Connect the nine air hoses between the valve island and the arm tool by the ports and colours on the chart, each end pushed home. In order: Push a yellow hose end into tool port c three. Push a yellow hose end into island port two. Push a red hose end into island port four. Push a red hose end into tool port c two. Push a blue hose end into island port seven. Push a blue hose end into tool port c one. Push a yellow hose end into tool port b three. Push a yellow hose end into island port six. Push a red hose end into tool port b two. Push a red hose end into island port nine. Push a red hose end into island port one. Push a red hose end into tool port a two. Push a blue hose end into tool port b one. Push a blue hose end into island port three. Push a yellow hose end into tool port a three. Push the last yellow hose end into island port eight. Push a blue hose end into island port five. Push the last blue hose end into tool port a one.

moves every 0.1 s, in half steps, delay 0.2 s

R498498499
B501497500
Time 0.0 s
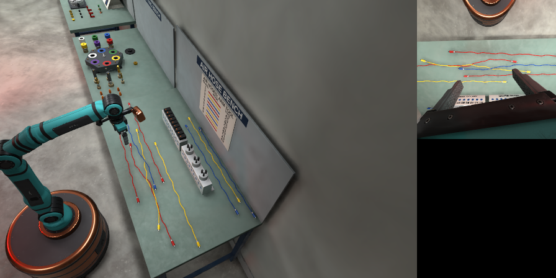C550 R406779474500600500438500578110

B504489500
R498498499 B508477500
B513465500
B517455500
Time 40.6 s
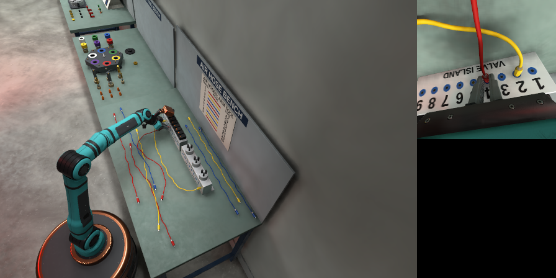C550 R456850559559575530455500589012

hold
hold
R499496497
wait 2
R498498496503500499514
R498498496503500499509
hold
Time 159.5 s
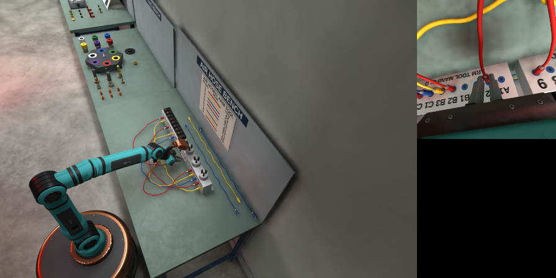C550 R484850491560574530455500589012

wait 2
R502496501
R505496503
R507496504
R510498503
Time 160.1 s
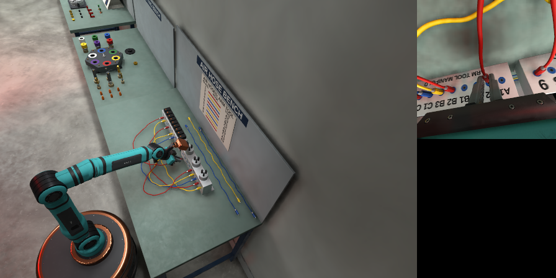C550 R484851491560574530455500589012

R511498504
R511498504
R510498506
R510498506
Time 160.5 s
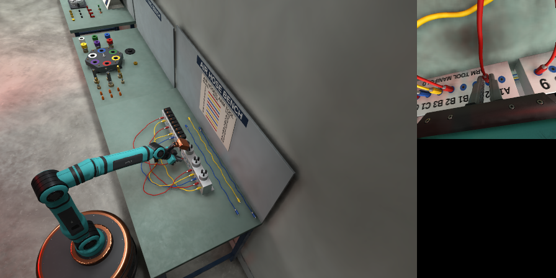C550 R486851492560574530455500589012

R510498506
R511498504
R513498505
R515500506
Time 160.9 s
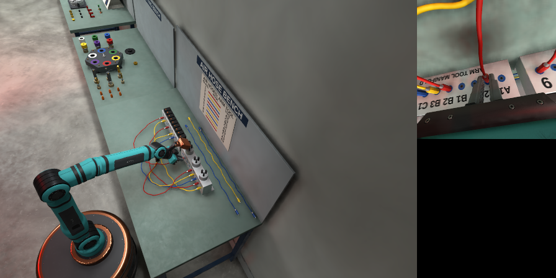C550 R487850493560574530455500589012

R515500506
R515500506
R515500506
R515500506
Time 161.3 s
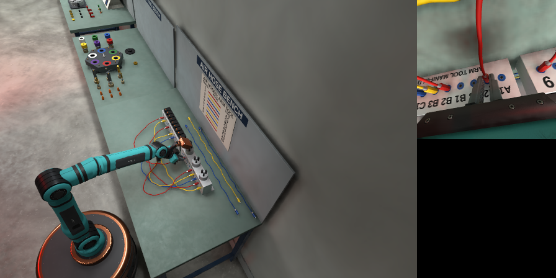C550 R489850493559575530455500589012

R498498499500500500500
R498498499501500498500
hold
hold
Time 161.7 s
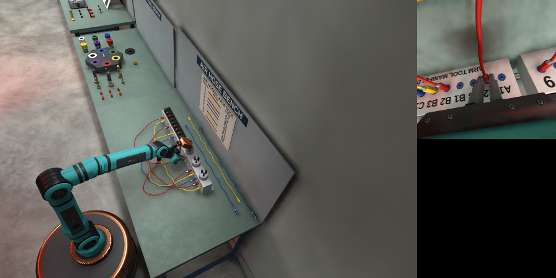C550 R489850493559575530455500589012

hold
R501498498
R501498498501500498500
R499500497
hold
R497500498
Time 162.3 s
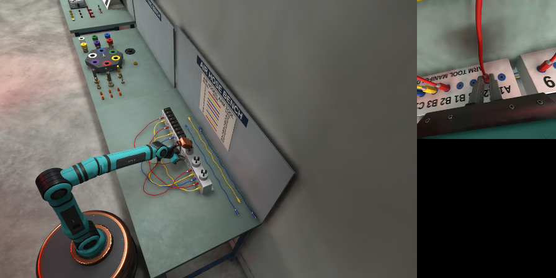C550 R489850493559575530455500589012

hold
hold
R498498499500500500500
hold
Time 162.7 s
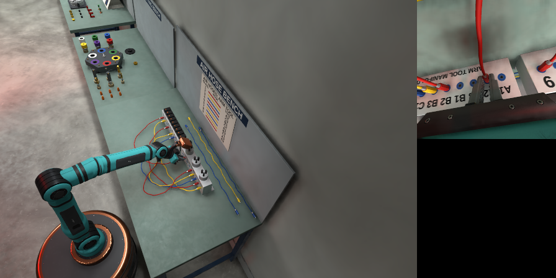C550 R489850493560574530455500589012

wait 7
R498498499500500500515
R498498499500500500509
hold
hold
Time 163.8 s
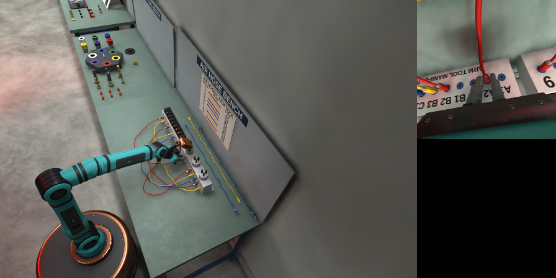C550 R489851493560574530455500589021

R496486495
R491470492
R488442481500502500500
R487414470500506500500
R498394451500516500500
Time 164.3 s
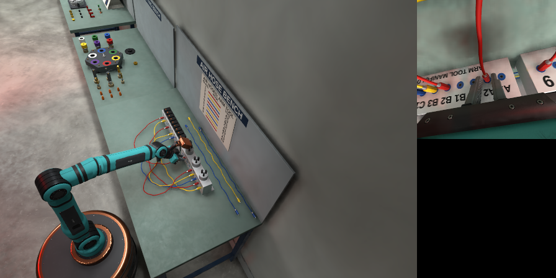C550 R488848493560574530455500589021

R514384432500530500500
R536386417500540500505
R557400406500548500500
R575416398500552500500
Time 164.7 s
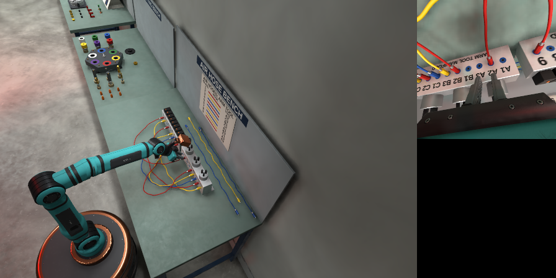C550 R488833485562574525463500593021

R590434392500554500497
R598448390498554499500
R605464390498554499500
R607474391498554499500
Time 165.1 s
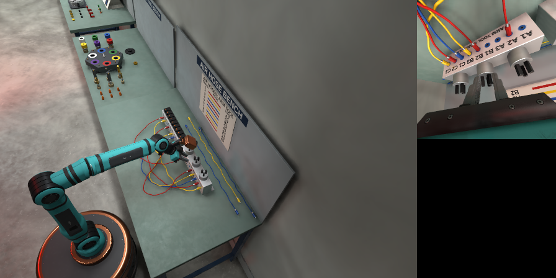C550 R502820468566575506493499600023

R610486393498554499500
R612494394498554499500
R615502393498554499500
R615510396498554499505
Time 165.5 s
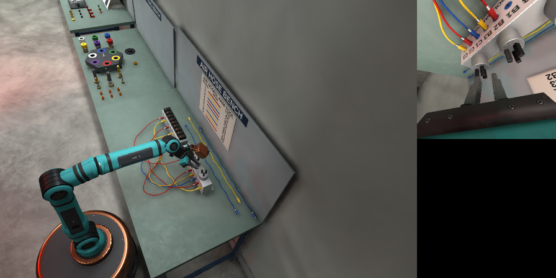C550 R518816452565575487521499598023

R614518397498554499500
R615526400498554499497
R614532402498554499500
R615540405498554499500
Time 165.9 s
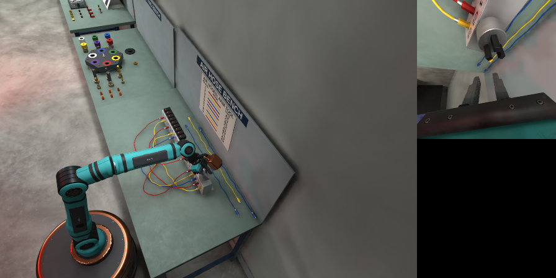C550 R534818438560575471544499590028

R613548408498554499500
R611560411497554501500
R607572418497554501500
R598584425497550501500
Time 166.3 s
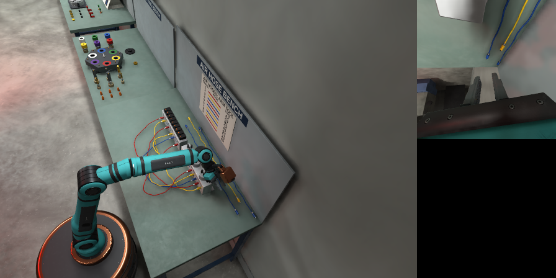C550 R552824424549575456568499574025

R588594435498546499500
R571594449498536499500
R552586465498524499500
R533570479498514499500
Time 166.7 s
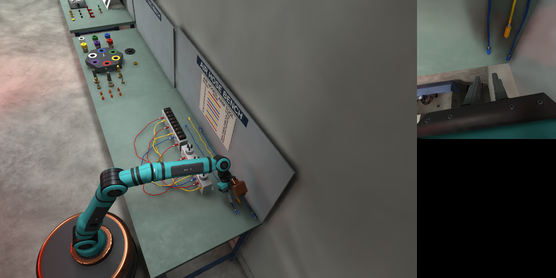C550 R568837412535575444585500553025

R517550491
R506532497
R500518500
R500510500
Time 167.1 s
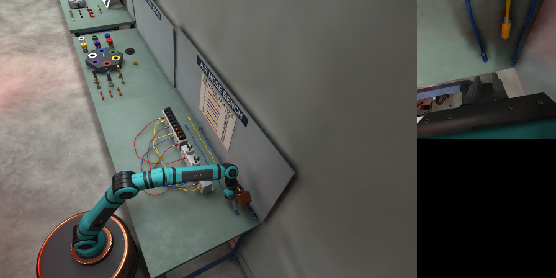C550 R573849409530575441589500546025

hold
hold
R497498501
hold
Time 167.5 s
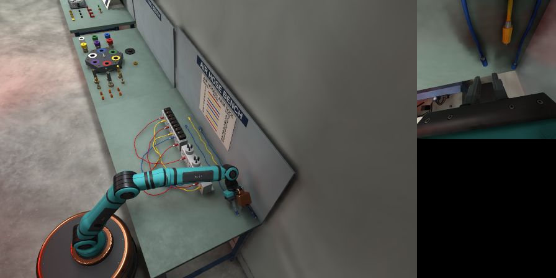C550 R574851408530575441589500546025

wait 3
R497496501
hold
R497494501
hold
hold
R497512501
R498528499
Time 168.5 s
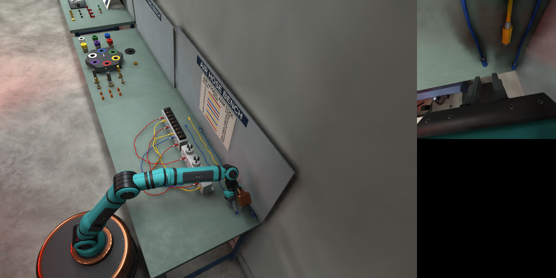C550 R574851409530575441589500546025

R498540499
R499540497
R498534499
R497526501
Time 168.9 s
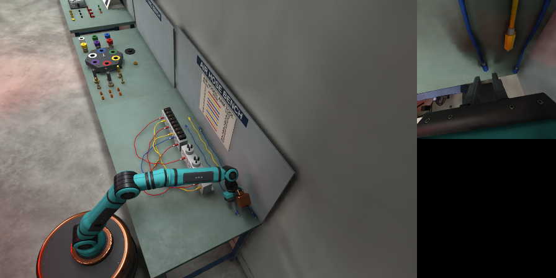C550 R574856408530575441589500546025

R497520501
R497514501
hold
R497502501
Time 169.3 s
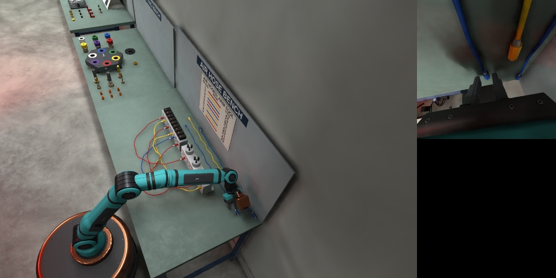C550 R574860408530575441589500546025

hold
R499498502500500500475
hold
hold
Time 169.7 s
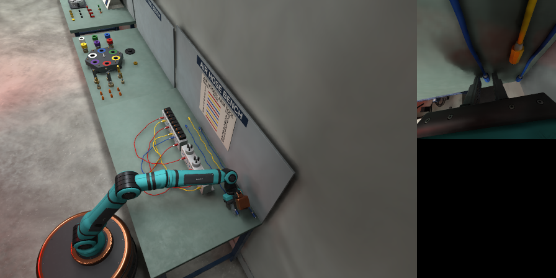C550 R574861409530575441589500546025

hold
R497488501
R495474501
R495460504
